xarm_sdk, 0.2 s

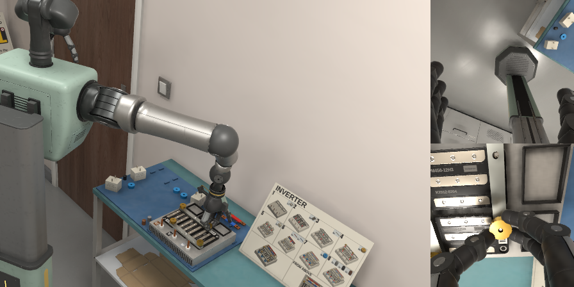R 303 -546 88, -1 0 -100, 91 -41 -1, 13, tips 0 -17 144, 23 8 146, 0 13 146, -23 83 143. L 438 208 547, 0 0 -100, 0 -100 0, 126, tips 0 76 145, 23 -74 147, 0 -74 147, -23 -74 147. Base. Camera -1084 -878 1239, 84 22 -49, 33 -93 14
right.set_servo_cartesian([302.6, -546.2, 88.0, -179.5, 0.3, 65.9])
right.set_gripper_position(85)
right.move_thumb(0.0, -16.9, 143.9)
right.move_index(23.0, 8.4, 146.0)
right.move_middle(0.0, 13.5, 146.3)
right.move_ring(-23.0, 83.2, 143.1)
left.set_servo_cartesian([437.8, 208.4, 547.0, -179.9, 0.1, 0.0])
left.set_gripper_position(850)
left.move_thumb(0.0, 75.7, 144.9)
left.move_index(23.0, -74.1, 146.5)
left.move_middle(0.0, -74.1, 146.5)
left.move_ring(-23.0, -74.1, 146.5)
base.move(0.0, 0.0, 0.0)

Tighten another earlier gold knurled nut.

right.set_servo_cartesian([301.3, -545.2, 88.8, -179.9, 0.5, 58.4])
right.set_gripper_position(0)
right.move_thumb(0.0, 5.9, 132.0)
right.move_index(23.0, -9.4, 137.0)
right.move_middle(0.0, -7.4, 136.5)
right.move_ring(-23.0, 81.6, 143.9)
left.set_servo_cartesian([437.8, 208.9, 546.9, -180.0, 0.1, 0.0])
